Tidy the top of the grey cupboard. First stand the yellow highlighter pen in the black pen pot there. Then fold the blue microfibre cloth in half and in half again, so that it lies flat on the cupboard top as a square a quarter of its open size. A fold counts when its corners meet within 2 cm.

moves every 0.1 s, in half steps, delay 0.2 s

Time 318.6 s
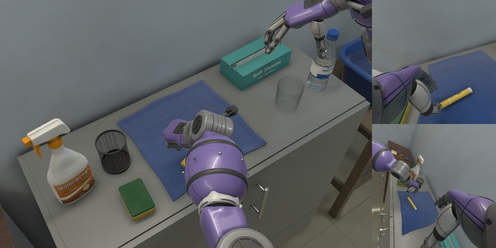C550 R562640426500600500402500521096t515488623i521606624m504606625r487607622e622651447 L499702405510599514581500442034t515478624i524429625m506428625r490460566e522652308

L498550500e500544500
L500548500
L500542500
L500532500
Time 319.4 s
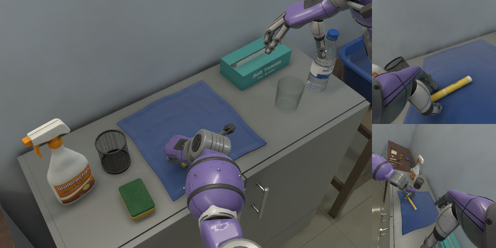C550 R561640426500600500402500521096t515488623i521606624m504606625r487607622e623650447 L498717405510599514581500442034t515478624i524429625m506428625r490460566e522663309

L500504500
L500508500e502514498
L500508500
hold
Lm501500501
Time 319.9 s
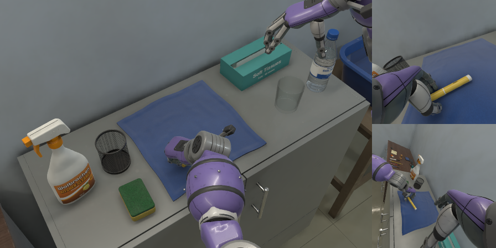C550 R562640426500600500402500521096t515488623i521606624m504606625r487607622e623650447 L498718405510599514581500442034t515478624i524429625m506428625r490460566e522664309

hold
Lt500498500i500502500m500502501
L500500500t500496500i500504500m500504500
L502498500i500504500m500505500
Lt500496500i500505500m500505500
Lt500496500i500505500m500505500
L500502498m500505500
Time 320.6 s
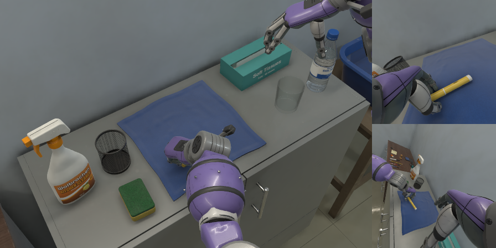C550 R561640426500600500402500521096t515488623i521606624m504606625r487607622e623650447 L499718405510599514581500442027t515474624i524433625m507432625r490460566e522664309

L500504500t499496500i500505500m500505500
L500506500t499496500i500505500m500505500
L500506500i500505500m500505500
Lt500496500i500505500m500505500
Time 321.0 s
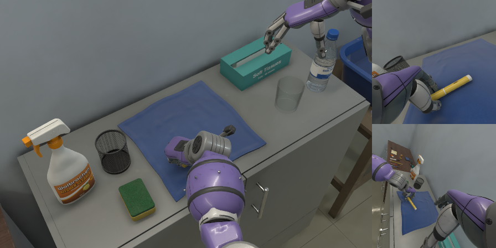C550 R562640426500600500402500521096t515488623i521606624m504606625r487607622e623650447 L498718405510599514581500442017t515471624i524438625m507438625r490460566e522664309

Lt500501500i500499500m500505500
Lt500495499i499503499m500501499
Lt501489497i499506498m499504498r500500498
Lt501484496i499508498m499505498r500500497
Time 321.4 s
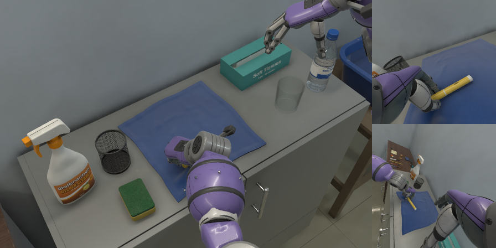C550 R562640426500600500402500521096t515488623i521606624m504606625r487607622e623650447 L498718405510599514581500442015t515471625i524441626m507442625r490460566e522664309

Lm499506498r500500497
Lt501485496r500500497
Lr500500497
Lr500500497
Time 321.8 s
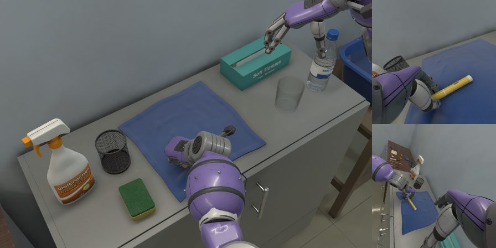C550 R562640426500600500402500521096t515488623i521606624m504606625r487607622e623650447 L499718405510599514581500442012t515469625i524442626m506442625r490460563e522664309

Lr500500497
Rt500502501i500498501m500497500r500497500 L500502500
Rt500508501i500492501m500492500r500492500 L500484500498502502500r500499497
Rt500511501i500489501m500488500r500488500 L498462500493506505500
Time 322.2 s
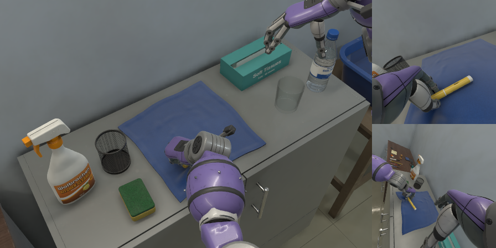C550 R562640426500600500402500521096t515488623i521606624m504606625r487607622e623650447 L499718405510599514581500442012t515469625i524442626m506442625r490460559e522664309

Rt500512500i500487500m500488500r500488500 L494436499489510509500
Rt500512500i500489500m500488500r500488500 L488422497487514513500r500499499
Rt500513500i500488500m500488500r500488500 L477418490484518517500
Rt500514500i500488500m500488500r500488500 L465422485480522520500e504442504
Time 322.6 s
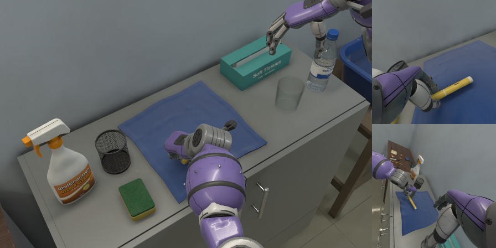C550 R562640426500600500402500521077t515501624i521592625m504593625r488593622e623650447 L498709405506600508578501438012t515469625i524442626m506442625r490459557e522657310

Rt500502500i500499500m500499500r500495500 L454428479480522522500r500499499e504444502
Rt500512499i500495499m500497499r500495500 L450434477480522524500
Rt500501500i500498500m500497500r500498500 L444440474482522524500
Rt500504500i500495500r500497500 L442446474483524526500
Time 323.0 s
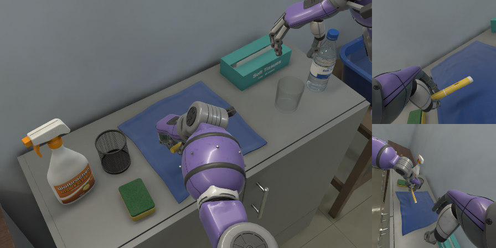C550 R562640426500600500402500521055t515512624i521582626m504583625r488581622e623650447 L490693401492600495568502427012t515469625i524442626m506442625r490457556e523647310

Rm500496500r500498500 L442448474483524526500
Rt501514498i500492499 L446450477485522527500
Rt500500501i500499500m500498500 L448452481487522529500
Rt500498500i500501500 L451458485487522529500
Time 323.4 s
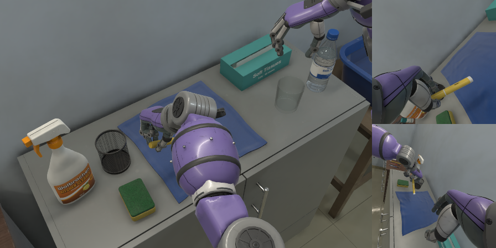C550 R561640426500600500402500521046t515517624i521577625m504578625r488578622e623650447 L477682395472595486554503416012t515469625i524442626m506442625r490457556e523641309

L453462489489522529500
L456466494489522529500
L460470498491522531500
L465472505493522531500e499490492
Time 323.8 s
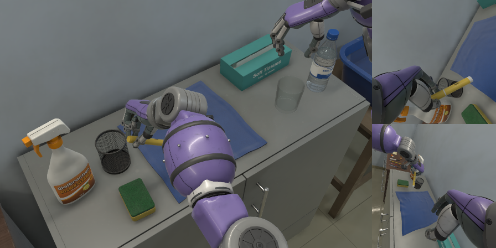C550 R562640426500600500402500521044t515517624i521577625m504577625r488578622e623650447 L466673392451586484539505408012t515469625i524442626m506442625r490457556e523639307

L467476509495522532500e499490492
L468478515495522532500
L472486519495522530500
L476488524497522532500e496520500
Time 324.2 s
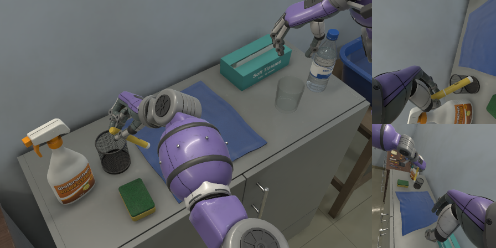C550 R562640426500600500402500521045t515517624i521577625m504577625r488578622e622651447 L458667393431572489523507403012t515469625i524442626m506442625r490457556e522637306

L475492526501522532500e494528497
L475494526501522532500e496526500
L473494526503522532500e496524504
L475504526503522530500
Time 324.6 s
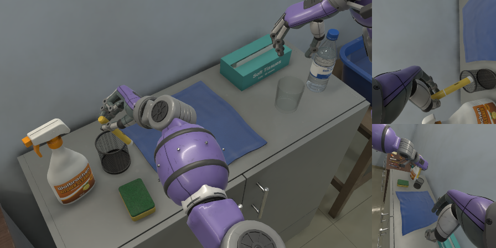C550 R562640426500600500402500521045t515517624i521577625m504577625r488578622e622651447 L452664398416555499506508401012t515469625i524442626m506442625r490457556e522641306

L480516522503518526500
L486524517504514520500
L493522509
L496510504502502504500
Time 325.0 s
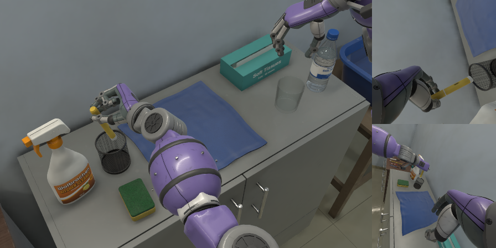C550 R562640426500600500402500521045t515517624i521577625m504577625r488578622e623650447 L447665404408537512491509401012t515469625i524442626m506442625r490457556e521648307

hold
hold
L504522500506500505500
L508544503511500509500
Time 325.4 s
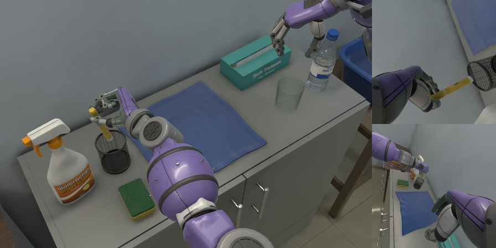C550 R562640426500600500402500521045t515517624i521577625m504577625r488578622e623650447 L447666405407533514488510401012t515469625i524442626m506442625r490457556e521649307

L508562503509500507500
L506562503
L506568503
L506572503
